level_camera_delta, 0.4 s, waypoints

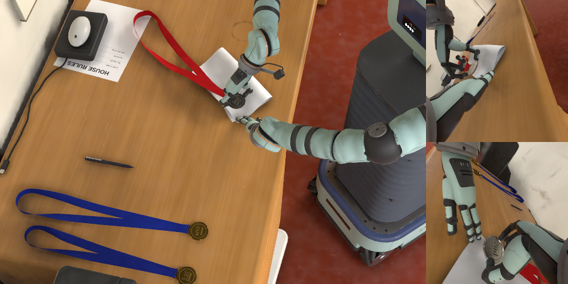R -23 1458 957, 1 100 0, -86 1 -52, 27, tips 13 13 91, 13 68 92, 5 38 53. L 23 1503 842, -5 99 -10, 44 -7 -90, 25, tips 47 -87 63, 23 -121 81, 4 -129 86. Camera 2253, -5 87 49, 100 6 0

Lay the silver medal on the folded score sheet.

R503526496501500498485t500510497i502487496m500500501 L500501500499500500499t500500500i500500500m501503503
